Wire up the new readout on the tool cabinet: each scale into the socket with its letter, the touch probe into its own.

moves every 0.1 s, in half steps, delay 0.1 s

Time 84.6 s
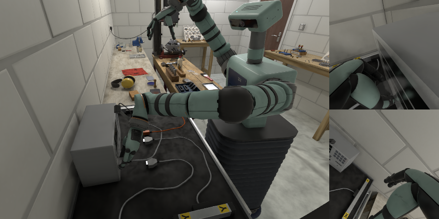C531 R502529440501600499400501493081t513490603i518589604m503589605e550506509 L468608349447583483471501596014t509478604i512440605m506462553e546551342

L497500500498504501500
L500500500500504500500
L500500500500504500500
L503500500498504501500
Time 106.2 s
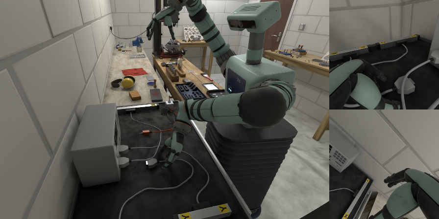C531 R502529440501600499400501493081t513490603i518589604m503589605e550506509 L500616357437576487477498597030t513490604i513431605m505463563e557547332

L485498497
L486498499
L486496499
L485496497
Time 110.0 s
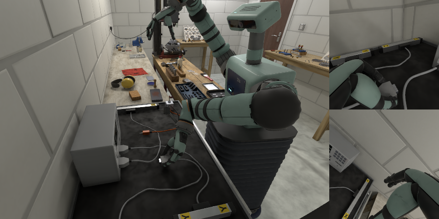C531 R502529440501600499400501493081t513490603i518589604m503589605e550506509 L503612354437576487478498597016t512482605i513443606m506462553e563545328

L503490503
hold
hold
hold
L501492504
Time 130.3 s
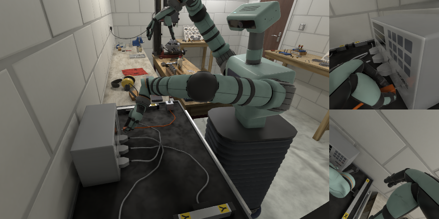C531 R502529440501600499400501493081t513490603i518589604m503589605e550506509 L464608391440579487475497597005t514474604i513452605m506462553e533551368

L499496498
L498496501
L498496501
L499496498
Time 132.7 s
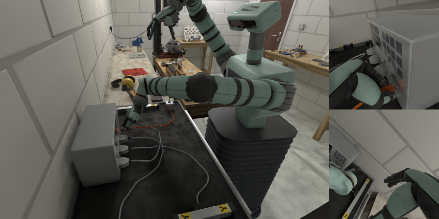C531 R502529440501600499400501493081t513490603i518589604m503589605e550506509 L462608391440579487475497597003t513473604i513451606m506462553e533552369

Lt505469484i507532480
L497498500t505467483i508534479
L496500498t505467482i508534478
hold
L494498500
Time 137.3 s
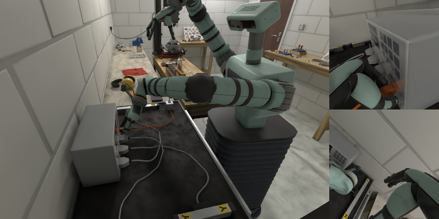C531 R502529440501600499400501493081t513490603i518589604m503589605e550506509 L461608391440579487475497597020t513483604i513438605m506463557e533553369

Lm500500505
Lm500500503
L506494500m500500502
L513488502
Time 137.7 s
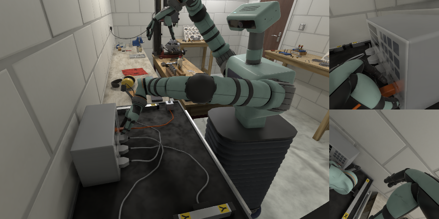C531 R502529440501600499400501493081t513490603i518589604m503589605e550506509 L461608391440579487475497597022t513484605i513437605m505464562e533552369

L518480503
L522474505
L525472505
L525470505
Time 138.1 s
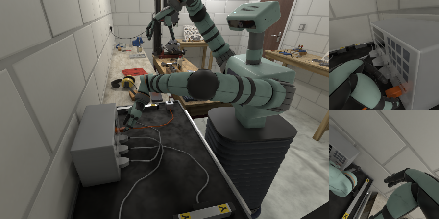C531 R502529440501600499400501493081t513490603i518589604m503589605e550506509 L464604392440579487476497597022t513484605i513437605m505463562e534549368

L522472505
L517478504
L513486502
hold
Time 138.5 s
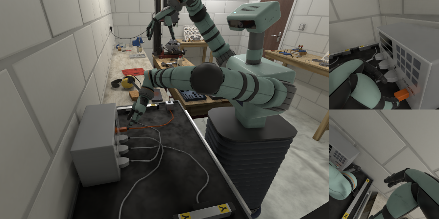C531 R502529440501600499400501493081t513490603i518589604m503589605e550506509 L469599393440579487476497597022t513484605i513437605m505463562e536544366

hold
hold
L510488502t500506500i500494500
L517480504t500511500i500489500
L525474505t500516500i500485500
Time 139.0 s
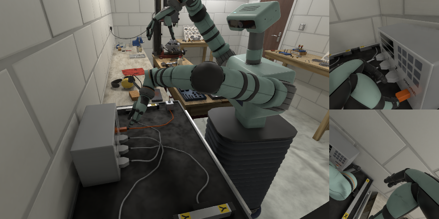C531 R502529440501600499400501493081t513490603i518589604m503589605e550506509 L469599393440579487475497597023t513485605i513436605m505463562e536543366

L531468505t500517500i500483500
L536464506t500516498i500485498
L539460509
L539458509
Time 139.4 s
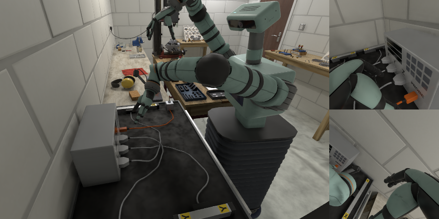C531 R502529440501600499400501493081t513490603i518589604m503589605e550506509 L475592394440579487476497597054t513506605i513414605m505463562e539537365

L542456509
L542458509
L541460507
L535462507
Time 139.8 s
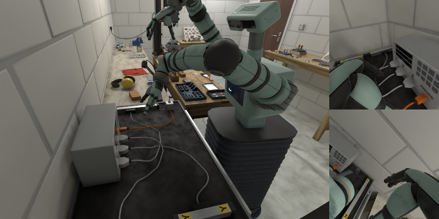C531 R502529440501600499400501493081t513490603i518589604m503589605e550506509 L485583396440579487476497597059t513510603i513415605m505463562e545526365

L532466507
L526472506
L520478504
L511488504
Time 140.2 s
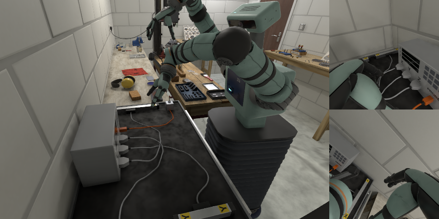C531 R502529440501600499400501493081t513490603i518589604m503589605e550506509 L491577397440579487476497597059t513510603i513415605m505463562e549520365

hold
L503498500
hold
hold
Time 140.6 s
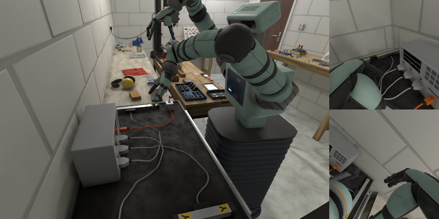C531 R502529440501600499400501493081t513490603i518589604m503589605e550506509 L492576397440579487475497597059t513510603i513415605m505463562e549520365

hold
hold
hold
hold
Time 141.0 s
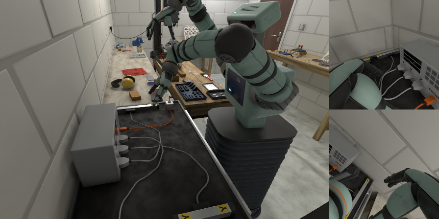C531 R502529440501600499400501493081t513490603i518589604m503589605e550506509 L492576397440579487475497597059t513510603i513414605m505463562e549520365

hold
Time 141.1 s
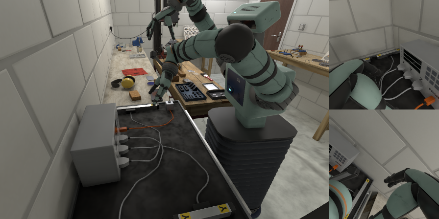C531 R502529440501600499400501493081t513490603i518589604m503589605e550506509 L492576397440579487475497597059t513510603i513414605m505463562e549520365

hold
hold
hold
hold
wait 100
done
